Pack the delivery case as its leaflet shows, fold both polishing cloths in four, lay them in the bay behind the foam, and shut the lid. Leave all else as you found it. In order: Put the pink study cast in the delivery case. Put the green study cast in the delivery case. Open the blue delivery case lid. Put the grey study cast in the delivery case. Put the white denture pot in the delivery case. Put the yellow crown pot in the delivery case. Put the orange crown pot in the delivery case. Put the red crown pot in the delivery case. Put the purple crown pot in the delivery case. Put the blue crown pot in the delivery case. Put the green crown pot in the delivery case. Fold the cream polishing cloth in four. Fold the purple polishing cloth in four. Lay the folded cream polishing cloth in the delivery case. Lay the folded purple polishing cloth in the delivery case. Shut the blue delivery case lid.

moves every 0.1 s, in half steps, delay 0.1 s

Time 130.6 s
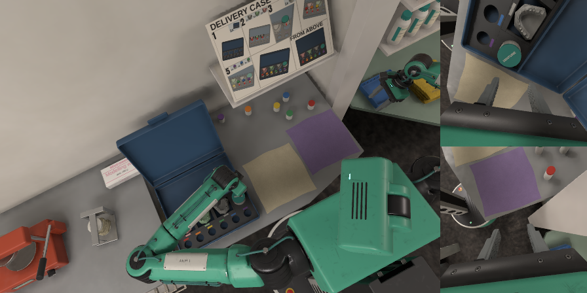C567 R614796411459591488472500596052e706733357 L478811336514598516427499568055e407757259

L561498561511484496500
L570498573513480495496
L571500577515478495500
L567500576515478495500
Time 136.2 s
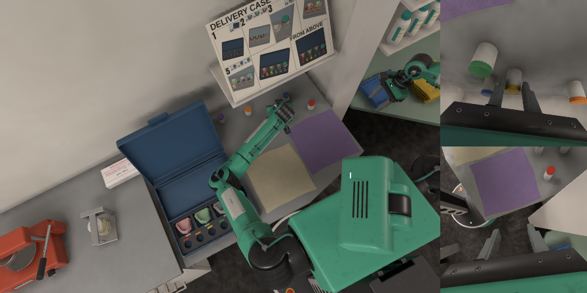C567 R614796411459591488472500596052e706733357 L520834434493581558401500489031e464789330

L499498498502500499496
hold
L499498496500500500496
L499498496500500500505
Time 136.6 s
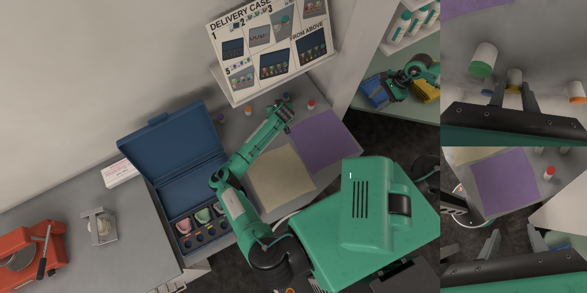C567 R614796411459591488472500596052e706733357 L520834434494581558401500489029e464790329

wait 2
L500476494509500501500
L501456485516500503500
L504444469518502502500
L507438453518502502500e468498481
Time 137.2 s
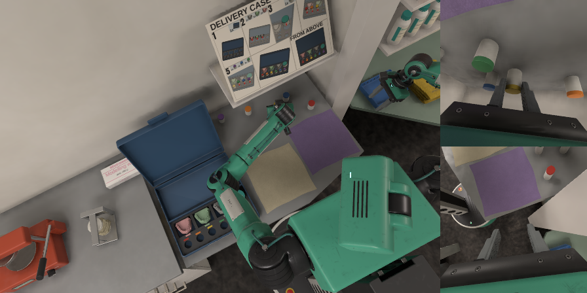C567 R614796411459591488472500596052e706733357 L520828432493576564401500489029e460790327

L506442439513500502500e465500478
L505452430509500501500e469502477
L499466430501506502500
L490478436492514501500
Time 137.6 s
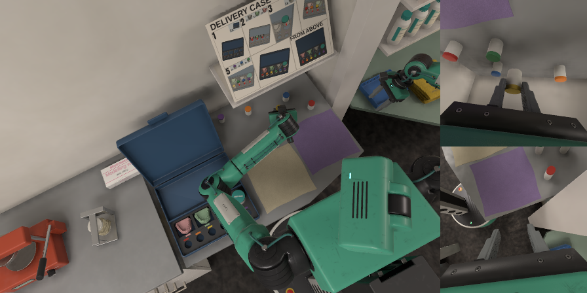C567 R614796411459591488472500596052e706733357 L521817420492570571401500489029e454790323

L475484439487516500500
L459484438488516502500
L447486438488516502500e436472456
L436488438488516502500e431468448
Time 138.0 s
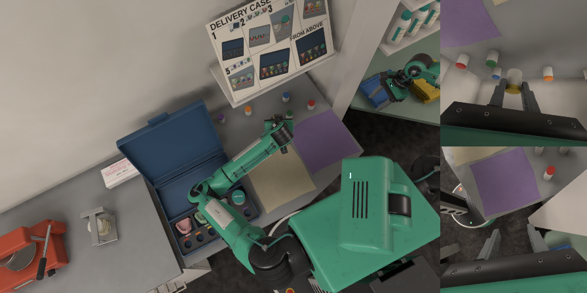C567 R614796411459591488472500596052e706733357 L515813404500576566400498502029e439786312

L427488436488516502500e430466438
L421488436487516500500e430462431
L417490438487516500500e434460426
L417492438487516500500e438458420
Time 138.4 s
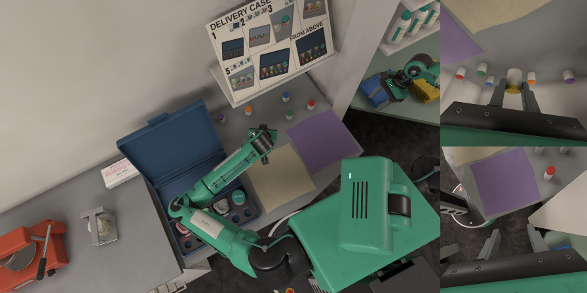C567 R614796411459591488472500596052e706733357 L499810391507581558401498514029e423778296

L417494438488516502500e446454417
L418494435488516502500
L424496433488516502500
L430496433488516502500
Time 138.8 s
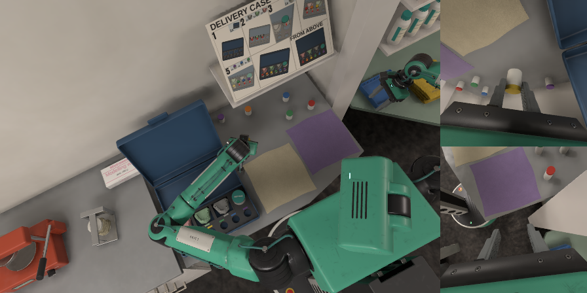C567 R614796411459591488472500596052e706733357 L481809377512586549404498527029e412768277

L438496432490514501500
L447498432491512499500
L454500427496508499500
L457500424502506499500
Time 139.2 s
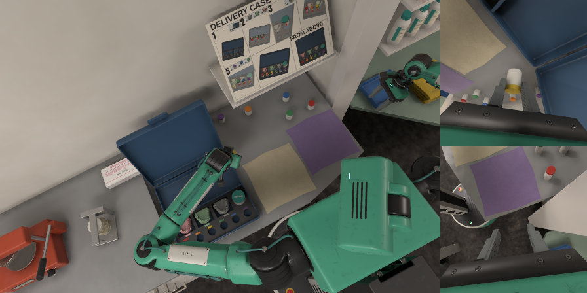C567 R614796411459591488472500596052e706733357 L468809362516589542407500537029e408760258

L459500419504506499500
L460500416505504496500
L462500414505504496500
L463502411504504499500
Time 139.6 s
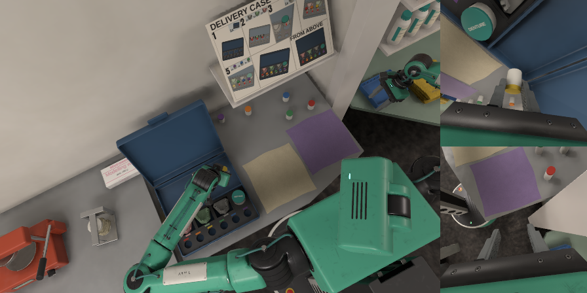C567 R614796411459591488472500596052e706733357 L459809344519588544408500540029e408748234

L465504411504506499500
L467504412504506499500
L472504412503504497500
L476504413503504497500
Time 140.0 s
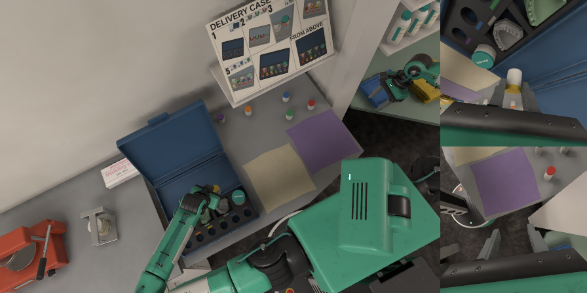C567 R614796411459591488472500596052e706733357 L452810327522586546410500543029e412735217

L479504416506504498500e544432432
L481506420506504498500
L485508427504506499500
L491514431503506497500
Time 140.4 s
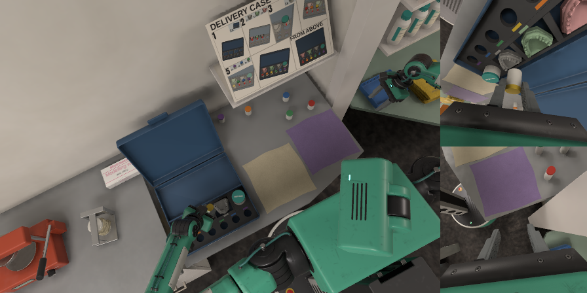C567 R614796411459591488472500596052e706733357 L447811309525584549411500546029e422719202

L495530436505502496500
L497546444506500498500
L500548458
L501538472502502499500
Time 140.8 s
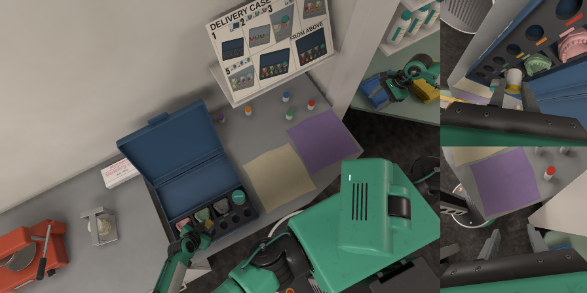C567 R614796411459591488472500596052e706733357 L445819294527581551412500547029e427713196

L503520484
L502506493
hold
hold
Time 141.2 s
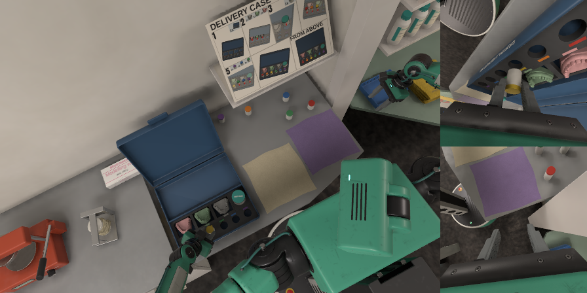C567 R614796411459591488472500596052e706733357 L445823291528581551412500548029e427714196

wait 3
L502498499
hold
L502500499
hold
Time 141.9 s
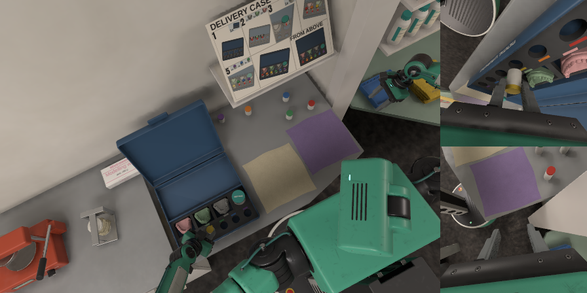C567 R614796411459591488472500596052e706733357 L445823291528581551412500548029e427714196

hold
L499500498
L499504496
L499508496
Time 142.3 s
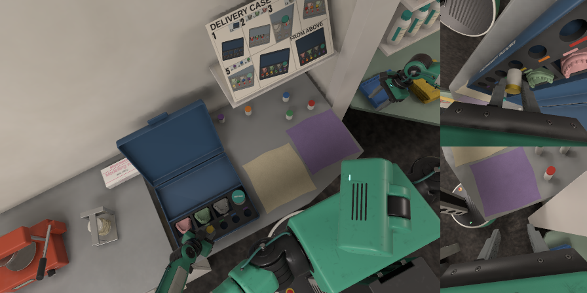C567 R614796411459591488472500596052e706733357 L445824291528581551412500548029e427714196

L499510496
L501510497
L501510497
L501510497
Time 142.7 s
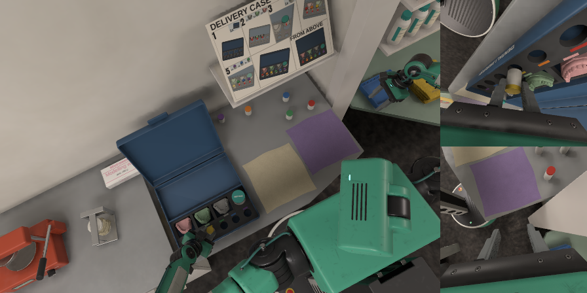C567 R614796411459591488472500596052e706733357 L445826291528581551412500548029e426715197

L501510497
L499510498
L499510498
L501510497
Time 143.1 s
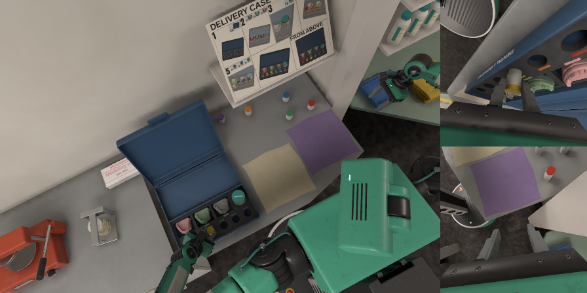C567 R614796411459591488472500596052e706733357 L445829291528581551412500548029e425717198

L501510497
L501510497
L501510497
L501508497
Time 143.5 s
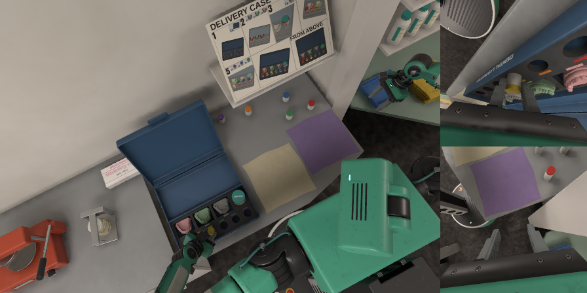C567 R614796411459591488472500596052e706733357 L445831291528581551412500548029e424718199

hold
L499498498
hold
hold
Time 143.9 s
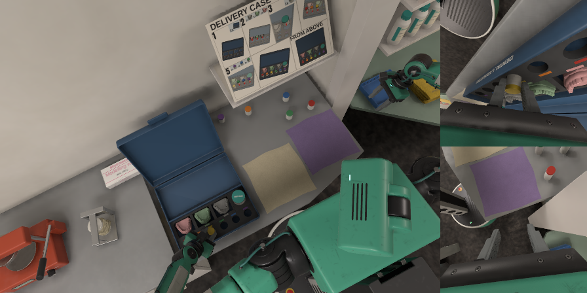C567 R614796411459591488472500596052e706733357 L445832291528581551412500548029e423719200

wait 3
L501500497500500500515
L501500497500500500506
hold
hold
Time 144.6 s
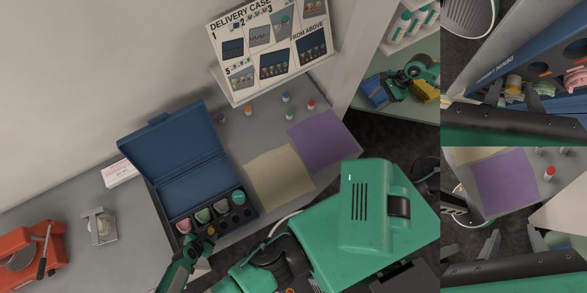C567 R614796411459591488472500596052e706733357 L445832291528581551412500548035e423719200

hold
hold
L498476494
L497450491502498499504
L497438503498498501500
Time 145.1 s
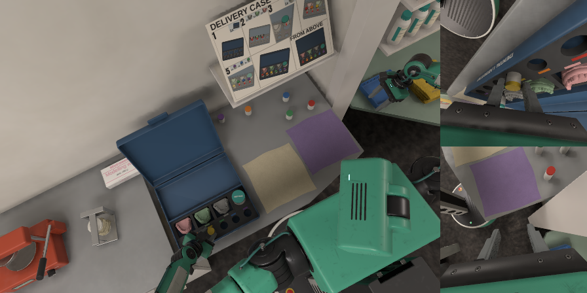C567 R613796411460591488472500596052e706733357 L445828290528581551412500548035e424717199

L498436524494500502506
L499442553492502503500
L501452576493500505500
L503468582495496504500
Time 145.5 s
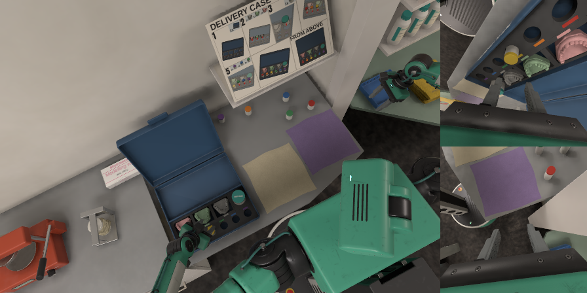C567 R614796411459591488472500596052e706733357 L444814301526584547412500548044e425714199

L507482576496492501500
L515486573498488501500
L521488573498488501503
L526490576496488501500
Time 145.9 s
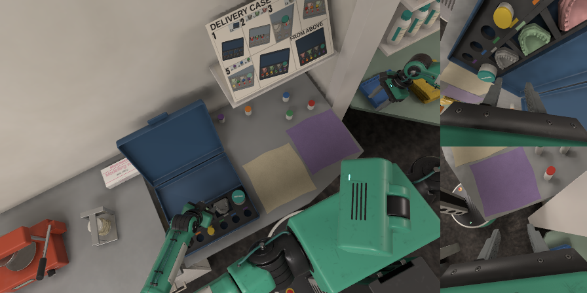C567 R614796411460591488472500596052e706733357 L447811318522586547409501541047e417727209

L531492578496488501500
L536494579497486503500
L538496578497486503500
L542494579498488501500e480578600
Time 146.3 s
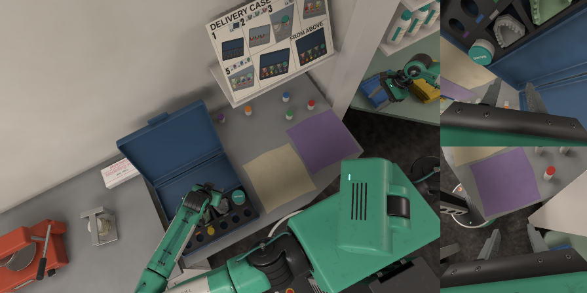C567 R614796411460591488472500596052e706733357 L455810336516588546405500532047e409746227

L545494580498488501505e485572609
L543496580496488501500
L542498579496488501500
L541498577496488501500
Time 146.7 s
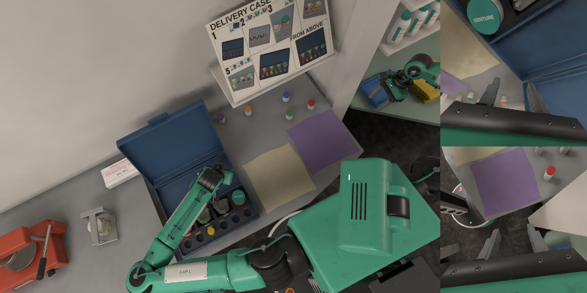C567 R614796411460591488472500596052e706734357 L464809354511589544403501523052e408761251

L539498575499488503500
L540498577505484502500
L540498579511480502503
L545500580515480501500
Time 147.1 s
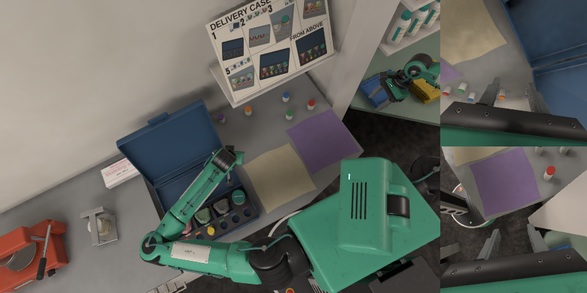C567 R614796411459591488472500596052e706734357 L472809370505588547401499513052e411769269

L546504579517480500496
L547506581517478500500
L547508581518478502500e552538582
L545510580518478502500e556534576
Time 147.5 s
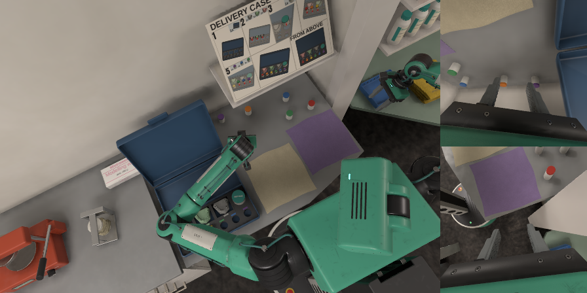C567 R614796411459591488472500596052e706733357 L484811391495581558400498494050e423781293

L540512577518478502500e557534567
L532514574517480500500
L523516572517480500500
L510518571518480502500
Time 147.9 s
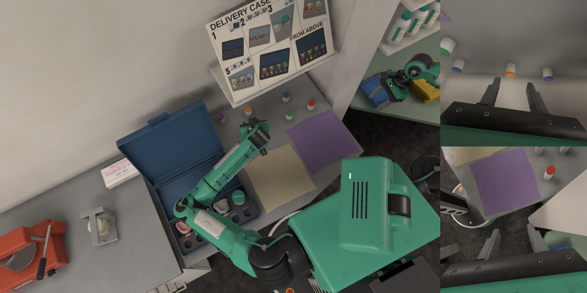C567 R614796411459591488472500596052e706733357 L491814409484573566403499477050e436788307

L500522566515480501500
L489534561506488498500
L483546555495496498500e525500529
L480544541493500498500e517494524
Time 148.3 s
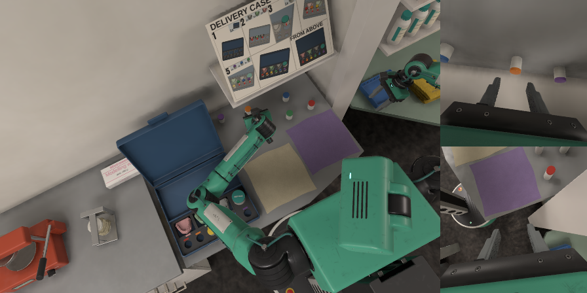C567 R614796411459591488472500596052e706733357 L491820422477570567405500468050e444791312

L483534525495502498500
L491518510497502499500
hold
hold
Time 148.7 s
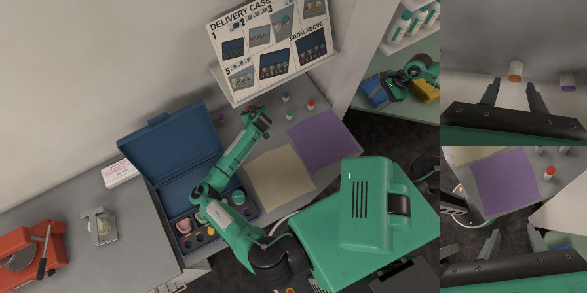C567 R614796411459591488472500596052e706733357 L488826427478573565405500468050e446790316

hold
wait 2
L497498497
L497498497
hold
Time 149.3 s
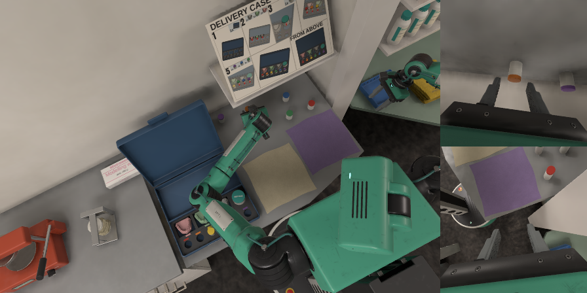C567 R614796411459591488472500596052e706733357 L488826427478573565405500468050e446790315

hold
L496506501497500499503
L496516506493500498495
L495522510490500497496
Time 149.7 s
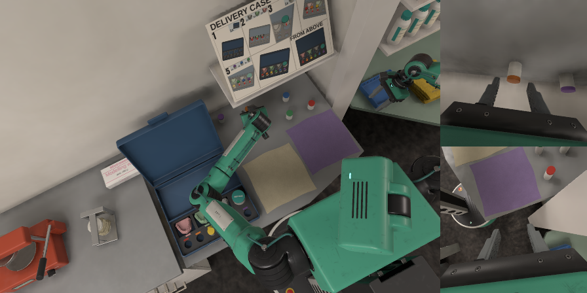C567 R614796411459591488472500596052e706733357 L488828428479574564405500468053e446790316

L496526512490500495497
L497522510490500495500
L496514508493500498500
hold
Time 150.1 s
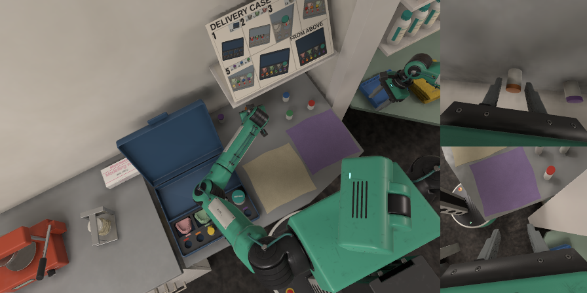C567 R614796411459591488472500596052e706733357 L487833431481580557405500468044e449790319

hold
hold
hold
L499498498500500500496
hold
